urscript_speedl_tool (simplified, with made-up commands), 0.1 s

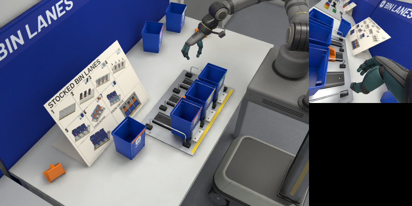R 158 1008 1199, 1 99 -12, -96 -2 -27, 32, tips 13 17 104, 18 61 105, 3 62 105. Base. Camera 1159, -1 74 68, 100 1 0

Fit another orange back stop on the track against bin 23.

speedl(in_tool([-0.212, -0.069, -0.041, -0.05, -0.31, 1.01]), a=5)
rq_move(152)
set_thumb([0.000, 0.000, 0.000])
set_index([0.000, 0.000, 0.000])
set_middle([0.000, 0.000, 0.000])
set_base([0.000, 0.000, 0.00])
